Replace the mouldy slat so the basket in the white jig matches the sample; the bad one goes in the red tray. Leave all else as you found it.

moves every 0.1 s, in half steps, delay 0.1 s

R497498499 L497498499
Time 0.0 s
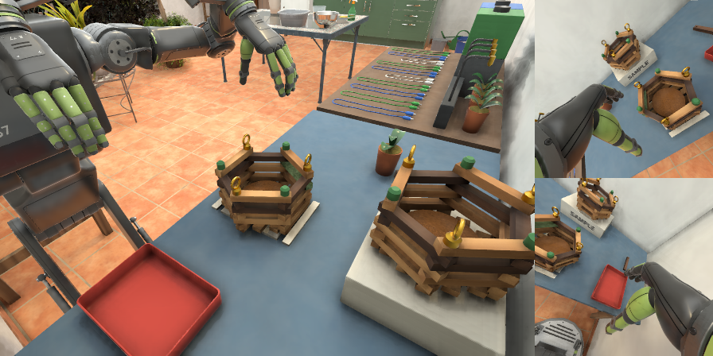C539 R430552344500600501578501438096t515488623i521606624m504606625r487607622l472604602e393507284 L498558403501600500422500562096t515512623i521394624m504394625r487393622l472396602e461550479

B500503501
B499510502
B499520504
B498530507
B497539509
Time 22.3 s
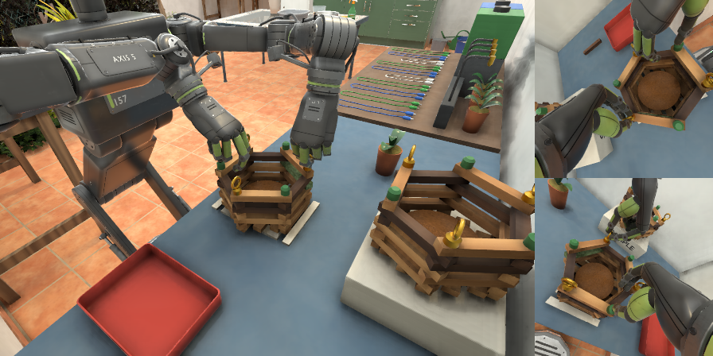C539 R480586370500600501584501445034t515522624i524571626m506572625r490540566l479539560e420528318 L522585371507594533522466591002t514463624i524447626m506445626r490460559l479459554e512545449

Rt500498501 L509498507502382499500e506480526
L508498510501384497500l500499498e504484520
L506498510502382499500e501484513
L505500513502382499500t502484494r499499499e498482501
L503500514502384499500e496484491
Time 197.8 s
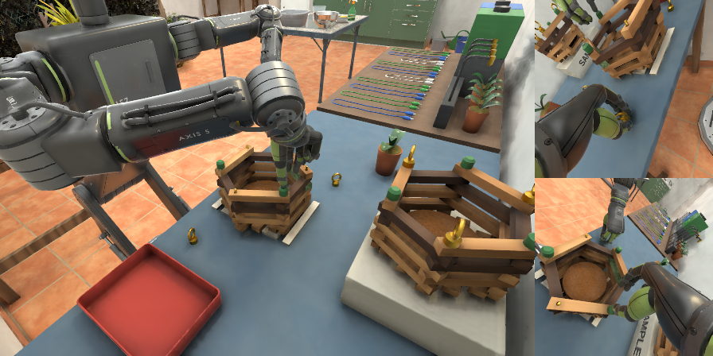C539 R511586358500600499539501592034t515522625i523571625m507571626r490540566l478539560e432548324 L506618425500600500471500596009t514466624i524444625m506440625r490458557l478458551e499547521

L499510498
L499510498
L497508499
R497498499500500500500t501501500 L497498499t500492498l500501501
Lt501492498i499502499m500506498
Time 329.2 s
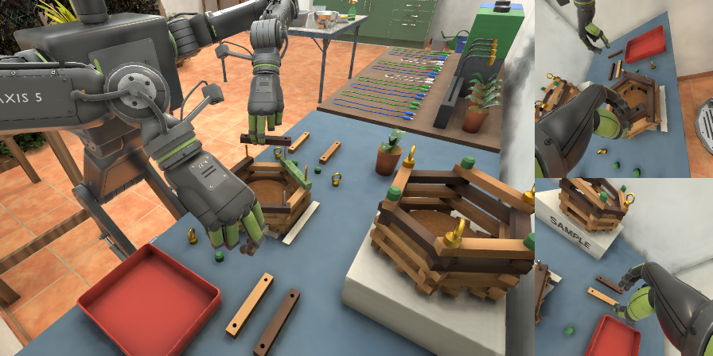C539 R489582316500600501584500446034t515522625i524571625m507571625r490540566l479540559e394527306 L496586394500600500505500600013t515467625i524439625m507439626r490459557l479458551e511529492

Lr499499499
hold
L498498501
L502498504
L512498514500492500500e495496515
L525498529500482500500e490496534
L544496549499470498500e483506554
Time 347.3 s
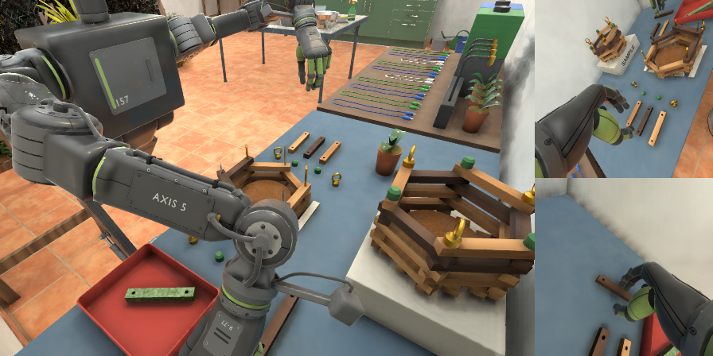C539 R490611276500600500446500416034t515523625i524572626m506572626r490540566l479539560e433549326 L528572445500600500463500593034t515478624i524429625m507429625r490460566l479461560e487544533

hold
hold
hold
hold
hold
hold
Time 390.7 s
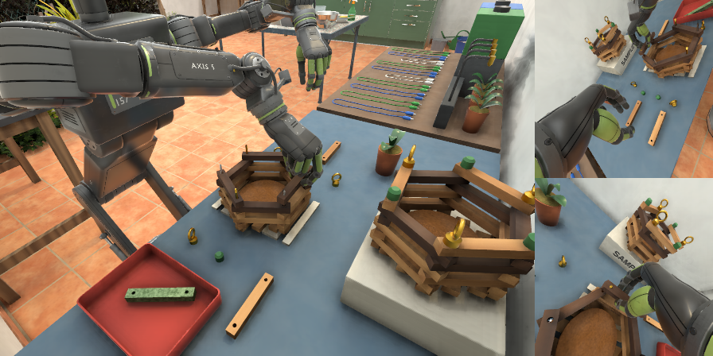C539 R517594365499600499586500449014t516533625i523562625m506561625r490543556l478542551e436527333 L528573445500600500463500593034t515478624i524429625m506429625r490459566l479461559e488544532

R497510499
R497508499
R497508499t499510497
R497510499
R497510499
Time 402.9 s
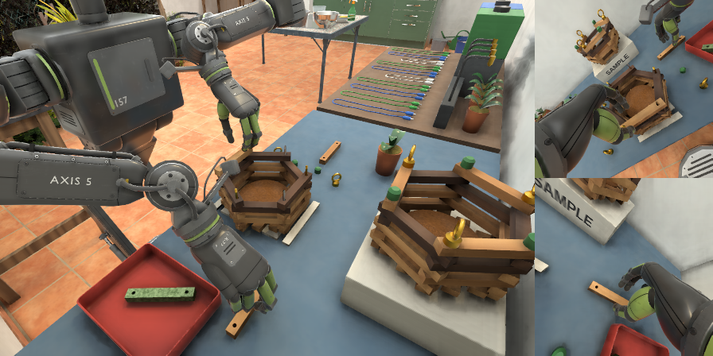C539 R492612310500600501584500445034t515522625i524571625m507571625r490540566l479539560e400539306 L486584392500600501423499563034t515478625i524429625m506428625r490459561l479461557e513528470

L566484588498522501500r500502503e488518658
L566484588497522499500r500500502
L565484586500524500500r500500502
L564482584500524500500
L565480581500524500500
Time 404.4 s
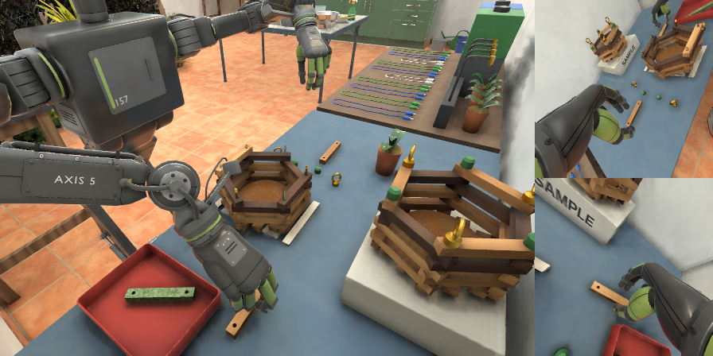C539 R493611310500600500584500445034t515522625i524571625m507571625r490540566l479539560e401539306 L528572446500600500463500593034t515478625i524429625m506429625r490460566l478461559e487545533

hold
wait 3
R497498499 L495498498
hold
hold
hold
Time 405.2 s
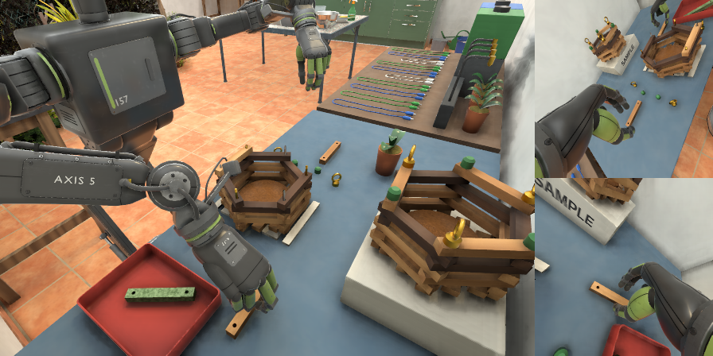C539 R493611310500600500584500445034t515522625i524571625m507571625r490540566l479539560e401539306 L528573445500600500463500593034t515478625i524429625m506429625r490460566l478461559e488545533

R500514500500496500500
R500530500500492500500t500506500i500496500m500495500
R499534498
R497530499t500506500i500496500m500495500
R498516501t500505500i500496500m500495500
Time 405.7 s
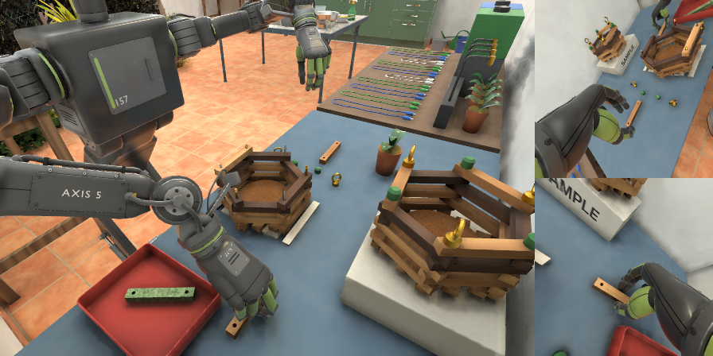C539 R493619310500600500586500448024t515528625i524567625m507566625r490540566l479539560e402543306 L528573445500600500463500593034t515478625i524429625m506429625r490460566l478461559e488545533

Rt500505500i500496500m500495500
Rt500506500i500495500m500495500
Rt500506500i500495500m500495500
R497500499t500501499i500495500m500499499
Rt500505498i500499499m499498498
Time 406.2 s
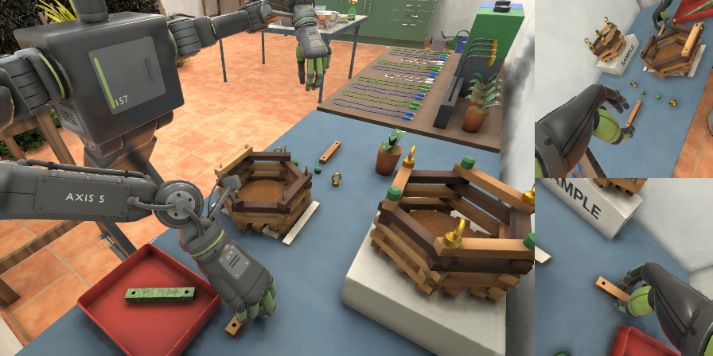C539 R493619310500600500586500448015t515531625i524561626m507562626r490540566l479539560e402543306 L528573445500600500463500593034t515478625i524429625m506429625r490460566l478461559e488545533

Rt500510497i499498499m499496498r500500498l500500498
Rt501514496i499497498m500495498r500500497
Ri499496499r500500497l501500497
Rt501511497r500500497
R497496499i499495499m499494498r500500497l501501498
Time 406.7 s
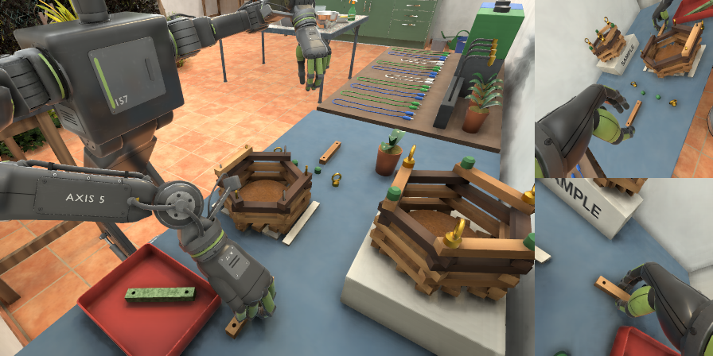C539 R493619310500600500586500448014t515533624i523562625m507562625r490540563l479539557e402543306 L528573445500600500463500593034t515478625i524429625m506429625r490460566l478461559e488545533

R497478499r500500497l500500498
R499456503499502498500
R500436515499516498500r500500497l500500498e507464506
R500422528500534500500e520454513
R503408540498548501500m500495498r500501498l500501498e537452522
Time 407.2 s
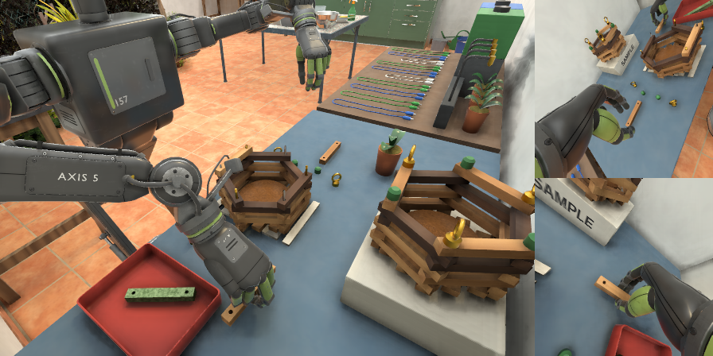C539 R493606313501600500578500437014t515533625i523562625m506561625r491540559l479540553e403536307 L528572445500600500463500593034t515478625i524429625m506429625r490460566l478461559e488545533

R502402549498556501500e547446531
R504406563500560500500e563442544
R506420578501564502500t500511497r499501499l500501499e577448557
R506448595501564502500e591464569
R507470607498562501500e594480578
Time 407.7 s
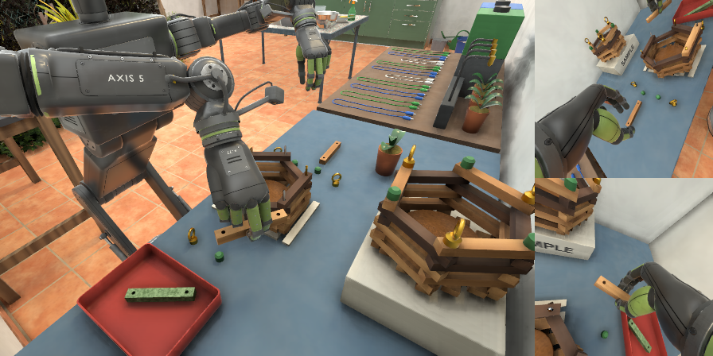C539 R495585332500600500532500405014t515533625i523562625m506561625r490541557l478541552e420523319 L528573445500600500463500593034t515478625i524429625m506429625r490460566l478461559e488545533

R508482605498556501500r500501499e589492581
R507492592500548500500e574500576
R503506561500532500500
R499516530501516502500 L497496497
R496512510
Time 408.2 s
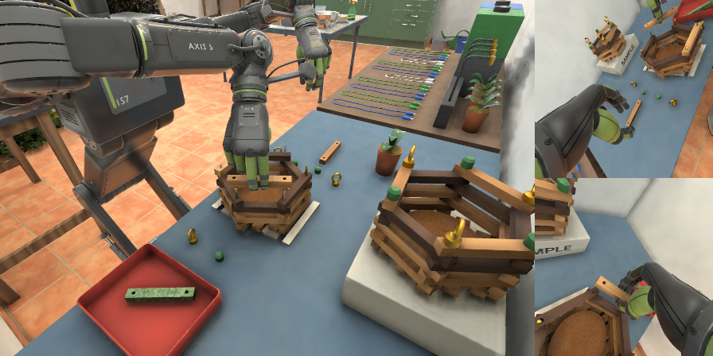C539 R497585352500600500495500400014t515533625i523562625m506561625r490542556l478542551e436523335 L528573445500600500463500593034t515478625i524429625m506429625r490460566l478461559e488545532

hold
hold
hold
hold
hold
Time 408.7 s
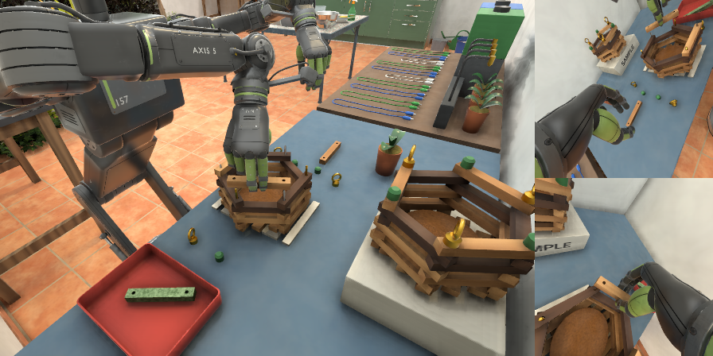C539 R497586353500600500495500400014t515533625i523562625m506561625r490542556l478542551e436523335 L528572445500600500463500593034t515478625i524429625m506429625r490460566l478461559e488545532

hold
hold
R497498499
R497498499
hold
R497498499
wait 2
R497500499
R498504501
R498508501
R498508501
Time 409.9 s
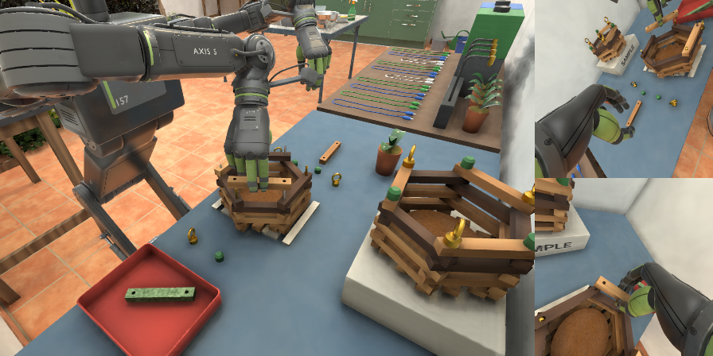C539 R497586353500600500495500400014t515533625i523562625m506561625r490542556l478542551e437524335 L528572445500600500463500593034t515478625i524429625m506429625r490460566l478461559e488545532

R497508499500498500500
R496508500
R496508500
R497508499
R497508499
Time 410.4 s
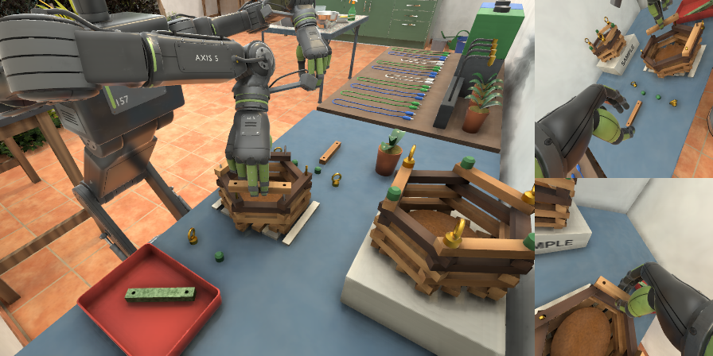C539 R497589353500600500496500400014t515533625i523562625m506561625r490542556l478542551e437526335 L528572445500600500463500593034t515478625i524429625m506429625r490460566l478461559e488545532

R498508501
R498508501
R497508499
R497508499
R497508499
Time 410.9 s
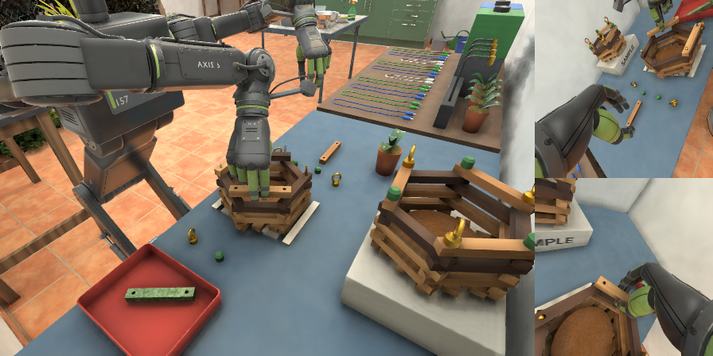C539 R497592353500600500496500400014t515533625i523562625m506562625r490542556l478542551e437527335 L528572445500600500463500593034t515478625i524429625m506429625r490460566l478461559e488545532

R497508499
R496508502
R496508502
R497508499
R497498499t500510497i500494498r500501499l500500499
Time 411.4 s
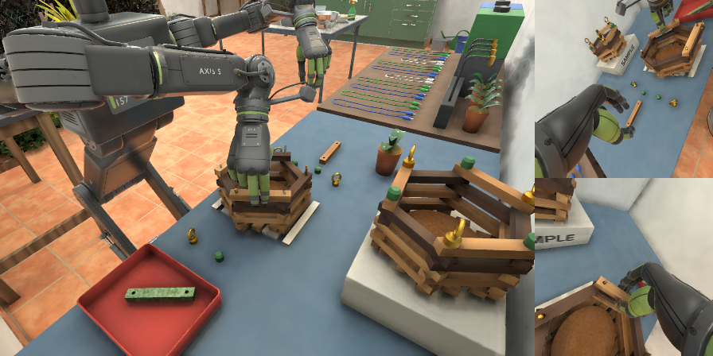C539 R497595353500600500496500400013t515534624i523561625m506561625r490542556l478542551e438529335 L528572445500600500463500593034t515478625i524429625m506429625r490460566l478461559e488545532

Ri500496499
Rm500496499
hold
Rm500495498
Rt501507498
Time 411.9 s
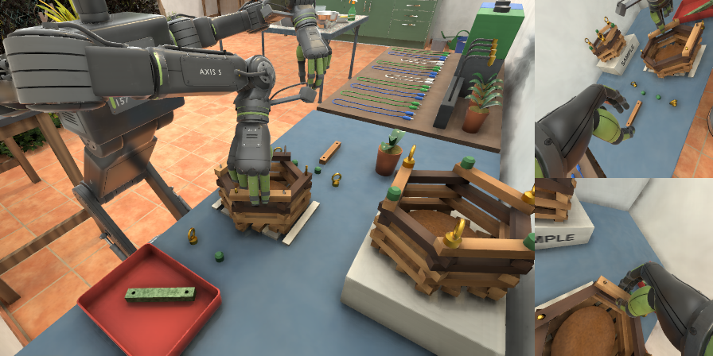C539 R497595353500600500496500400010t514536624i523560625m506560625r490543555l478542551e438529335 L528573445500600500463500593034t515478625i524429625m506429625r490460566l478461559e488545532

Rt501506498 L497498499
Rt500503499i500498499m500498499 L502508495500494500500
Rt500501500i500501500m500501500 L509522490500488500500
Rt500499500i500502500m500502500 L518540482500480500500
R497496499t500494500i500507500m500507500r500499502l500499501 L528556474500470500500
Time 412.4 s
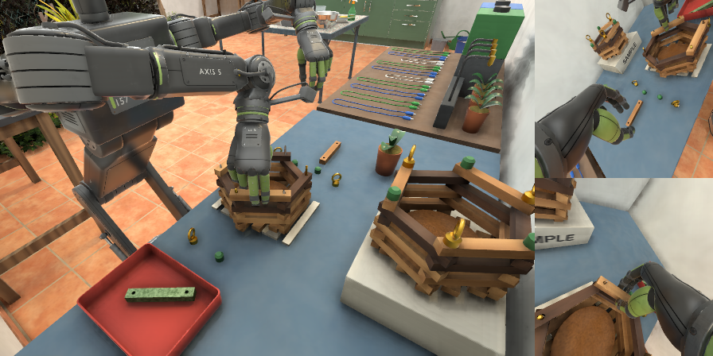C539 R497594353500600500496500400013t514534624i524562625m507561625r490543555l478542551e438529335 L530576444500600500457500590034t515478625i524429625m506429625r490460566l478461559e489545531

R497482499t500487500i500511500m500511500r500498504l500499504 L536570466500464500500
R497464497501500497500t500490500i500507500m500508500r500497505l500499503 L541580462499460498500
R494458490501482497500r500499506l501499505 L541582462501458497500
R491462478500460500500r500500503 L540580465502458499500
R485474448500448500500t501500500r500500502l500500503 L535570469499462498500
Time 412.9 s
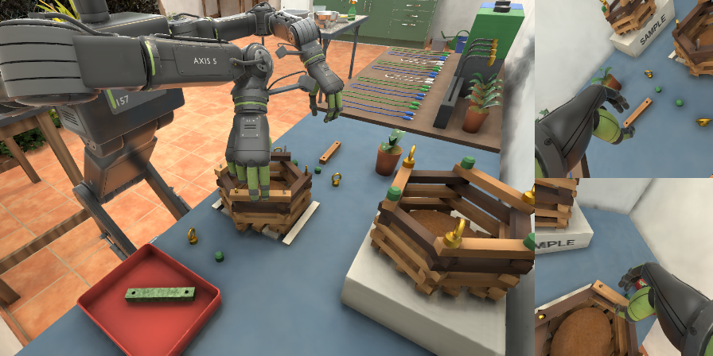C539 R497588352501600500506500400034t514522624i524571625m507571625r490540562l479540556e433524331 L541597434499600501428499569034t515478625i524429625m506429625r490460566l478461559e498547522

R479488420502444499500r500500502l500500502e416490426 L528560474499470498500e529508460
R474492405502436499500e399500420 L517546482499482498500
R474492403500430500500r500500502l500500501e389510424 L505530491499492498500
R474488409500432500500r500500502l500500501e390518437 L498518501
R478486418500436500500e401522452
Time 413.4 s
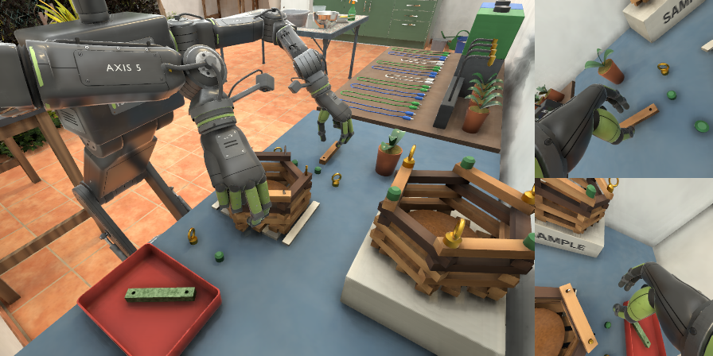C539 R492584328500600501561500421034t515522624i524571625m507571625r490540565l478540558e405525311 L547611429499600500416500554034t515478625i524429625m506429625r490460566l478461559e503549515

R483488436500450500500e427520469 L499500503
R486492456499468498500e455512484
R493496477499484498500e477508492
R497496493500494500500
R498498501
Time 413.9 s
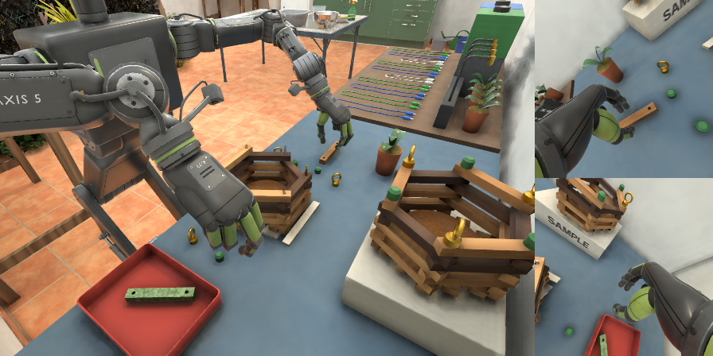C539 R488582315501600500584500445034t515522624i524571625m507571625r490540566l478540559e394528306 L547612430500600500416500554034t515478625i524429625m506429625r490460566l478461559e503549516

hold
hold
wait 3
R499498503
hold
hold
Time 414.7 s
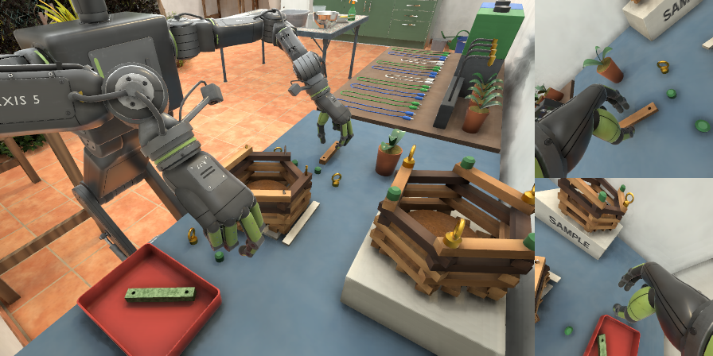C539 R489582316500600500584500446034t515522624i524571625m507571625r490540566l478540559e394528306 L547612430500600500416500555034t515478625i524429625m506429625r490460566l478461559e503549516

hold
L497512499500502500500
L498528496t500494500i500504500m500505500
L499534498
L497528499i500504500m500505500
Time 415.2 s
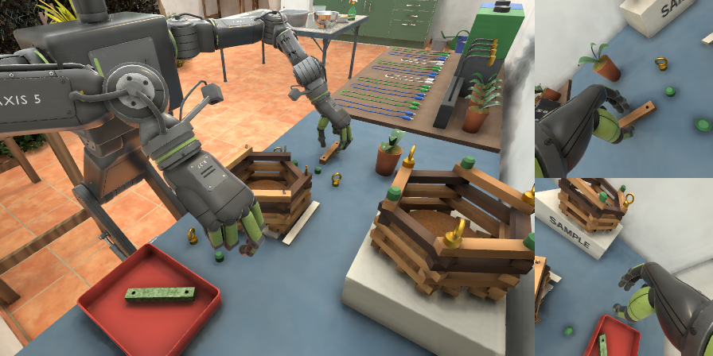C539 R489582316500600500584500446034t515522624i524571625m507571625r490540566l478540559e394528306 L547617429500600500417500555026t516474625i524432625m506432625r490460566l478461559e503551514

L497514499t499495500i500504500m500505500
Lt499496500i500504500m500505500
Lt500496500i500504500m500505500
Lt500495500i500504500m500505500
Lt500499500i500504500m500501500
